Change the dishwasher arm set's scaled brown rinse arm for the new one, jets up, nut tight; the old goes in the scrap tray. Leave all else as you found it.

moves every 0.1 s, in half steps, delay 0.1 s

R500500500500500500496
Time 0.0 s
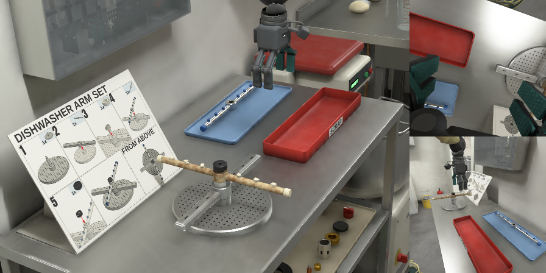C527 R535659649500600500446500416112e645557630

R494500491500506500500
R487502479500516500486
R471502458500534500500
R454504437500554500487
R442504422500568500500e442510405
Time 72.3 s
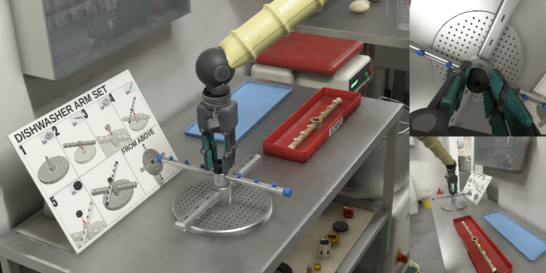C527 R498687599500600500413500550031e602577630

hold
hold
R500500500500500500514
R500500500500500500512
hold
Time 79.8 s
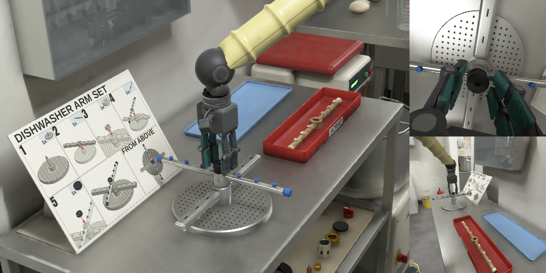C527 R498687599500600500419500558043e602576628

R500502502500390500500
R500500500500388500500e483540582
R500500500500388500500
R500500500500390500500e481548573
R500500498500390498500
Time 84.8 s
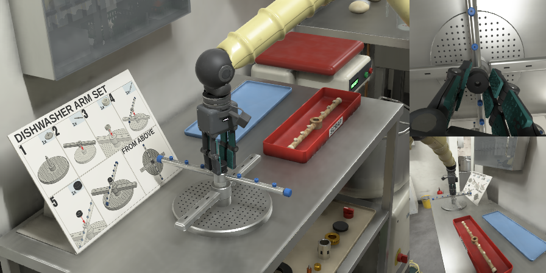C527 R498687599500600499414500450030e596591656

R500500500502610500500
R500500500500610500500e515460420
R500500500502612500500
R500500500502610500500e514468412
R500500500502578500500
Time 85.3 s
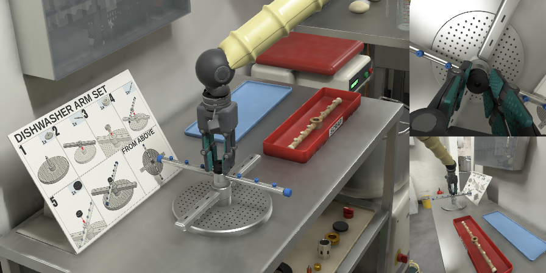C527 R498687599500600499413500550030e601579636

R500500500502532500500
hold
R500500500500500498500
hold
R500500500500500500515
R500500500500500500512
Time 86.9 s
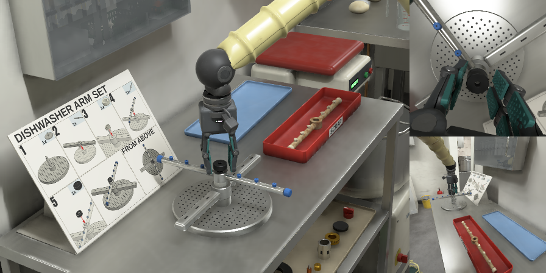C527 R498687599500600500402500480043e599584646

R500502500500394500500e481550564
R500502500500394500500
R500502502500394500500e481552556
R500500500500394500500
R500500500500394500500e480552546
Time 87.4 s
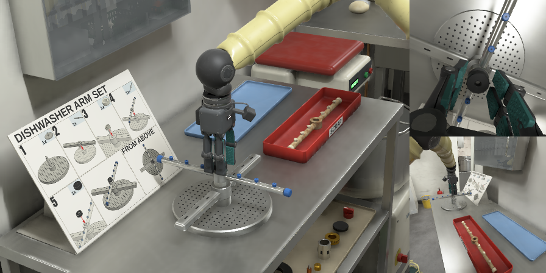C527 R498688599500600500464500407043e594597664

R500500498502394500500
R500500500502394500500e482552537
R501500498500394500500
R500502500500394498500e483550533
R500500500500394500500
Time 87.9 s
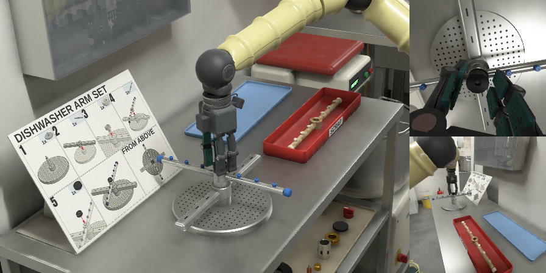C527 R498687599500600500559500420043e590611675

R500502498500392500500e483548525
R500502498500392500500
R498502500500394500500e484546520
R500498500500394500500e486546520
R500500500500394500500
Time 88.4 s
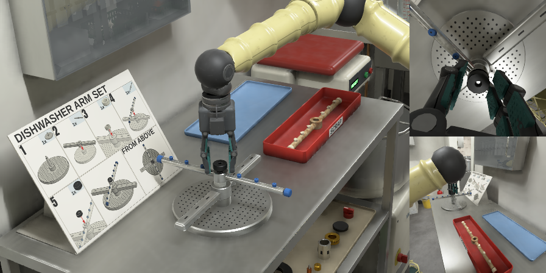C527 R498688599500600500600500507043e585623681

R500500500500394500500e487542514
R500500498500394500500
R500502500500426500500e492528508
R502500500500468500500
hold
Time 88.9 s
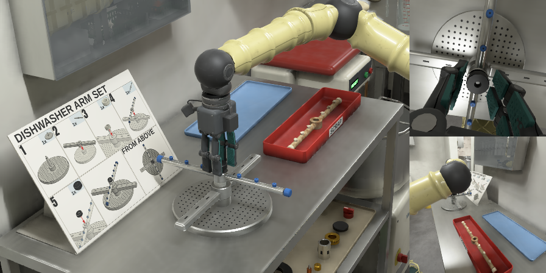C527 R498688599500600500562500579043e582633685

R500498498500500500460
R500500498500502500460
R500500500500502500460
R500500500500500500490
R500500500500502500490
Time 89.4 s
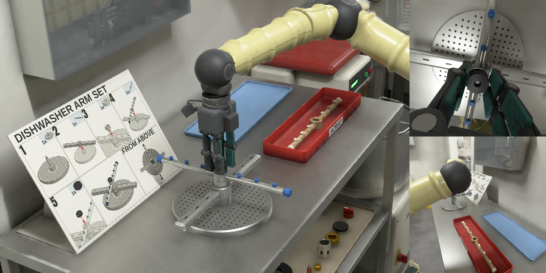C527 R498688599500600500561500579030e582633685

R500500500500532500490
R500500500500574500500e506476492
R500500500500598500500
R500500500500604500500e511462487
R500500500502606500500e511462485
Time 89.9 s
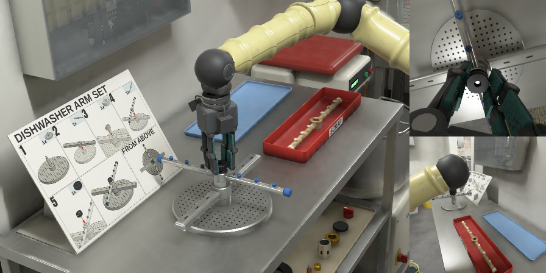C527 R498688599500600500594500535030e584628683

R498500499502606500500
R500500498500606500500e514458480
R500500498502608500500e513458478
R500500498502610500500
R500500498500610500500e516452471
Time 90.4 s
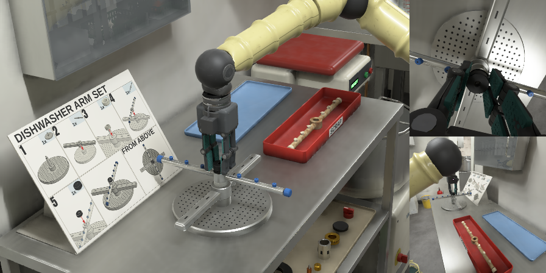C527 R498688599500600500580500439030e587617678

R498500499500610500500e513454470
R498500500500612500500e514452466
R498500500500612500500
R498500500500610500500e516450457
R498500500500610500500e516452455
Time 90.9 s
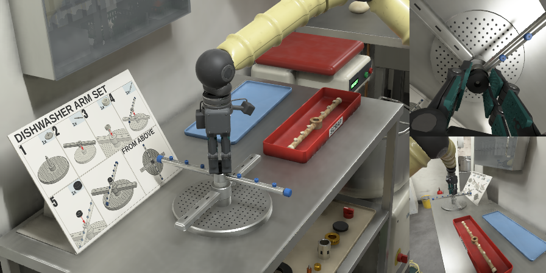C527 R498688599500600500488500401030e592603669

R498500500500610500500e517452451
R498500500500610500500
R498500500500612500500e516450438
R498500500502612500500
R500500500500610500500e516454430
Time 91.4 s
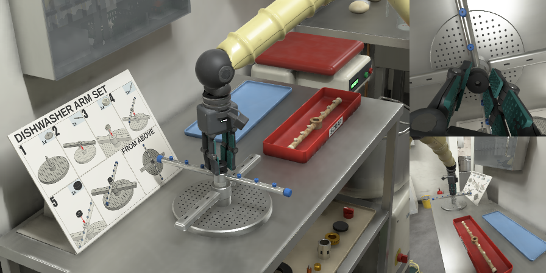C527 R498688599500600499408500461030e596590655

R500500500502604500500e514462433
R500500500502590500500
R500500500502574500500
R500500500502564500500e508480451
R500500500500556500500
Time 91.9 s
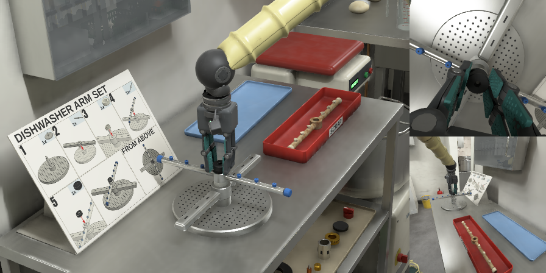C527 R498688599500600500409500542030e600580638

R502500500500548500500
R502500500502538500500
R500500498502522500500
hold
hold
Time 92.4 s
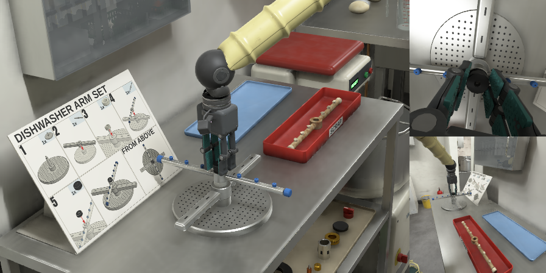C527 R498688599500600500426500567031e601577629

hold
hold
R502502500
hold
hold
R502502500500502500521
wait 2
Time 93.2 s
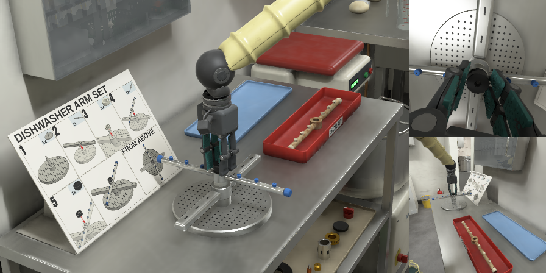C527 R498688599500600500427500568043e601577629

hold
R500494498
R500480498
R498458500500500500505e512492507
R499430502e521486509
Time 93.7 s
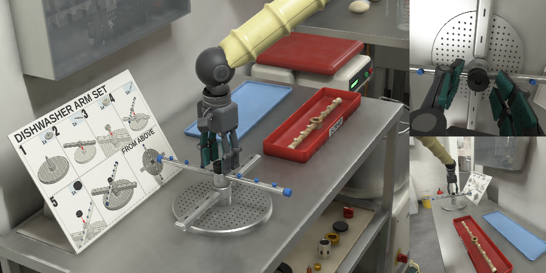C527 R498685599500600500427500568052e602577629

R507414504500500500509e534478506
R527412500e548472503
R549426498500500498508
R573446503
R580464505500500500506
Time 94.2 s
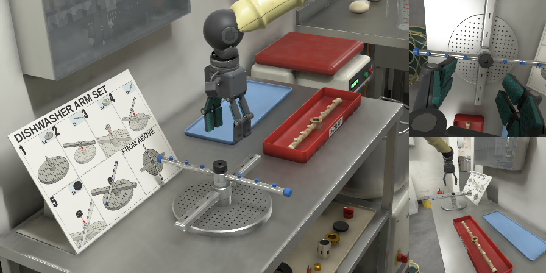C527 R505664599500600500427500568072e613570630

R571474503e565472513
R551482500e547482513
R531490501
R516494500
R508498498
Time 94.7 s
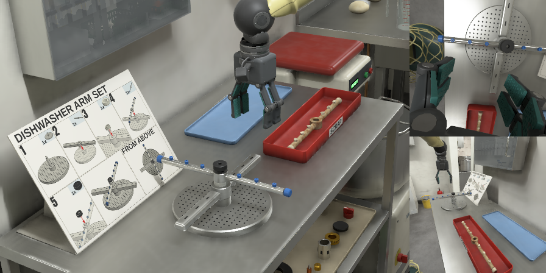C527 R520659600499600500427499568078e629563633

R502500500500500498504
hold
hold
hold
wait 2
R500500500500500500503
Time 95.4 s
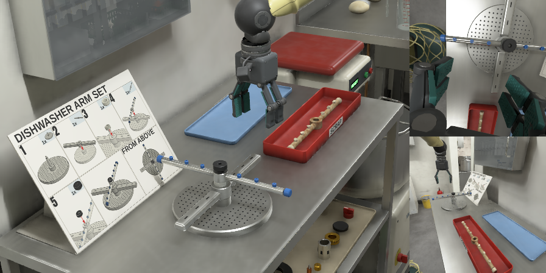C527 R520659600500600500427500568082e629563633

hold
R500500500500500500495
hold
hold
hold
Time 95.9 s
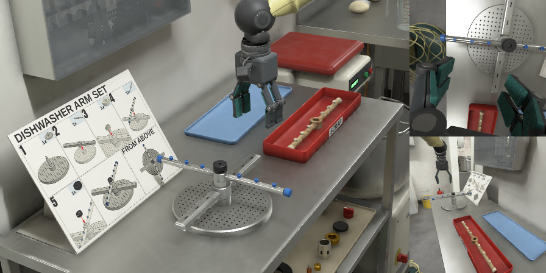C527 R520659600500600500427500568080e629563633

hold
hold
hold
hold
hold
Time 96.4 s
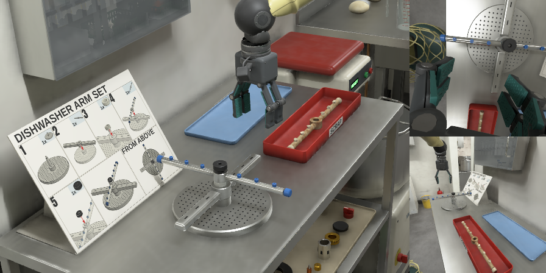C527 R520659600500600500427500568080e629563633

done
